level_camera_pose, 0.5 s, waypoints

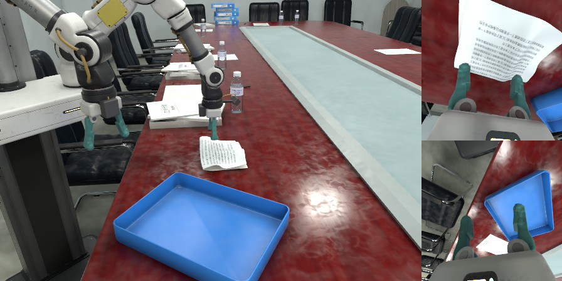R -236 305 646, 0 100 0, 69 0 72, 72. L -1 452 996, 0 100 0, 12 0 -99, 72. Camera 535, -1 44 90, 100 2 0
R441576412500600500569500572072 L500613499500600500512500401072

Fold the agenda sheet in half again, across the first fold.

L494628500500600501512500401072
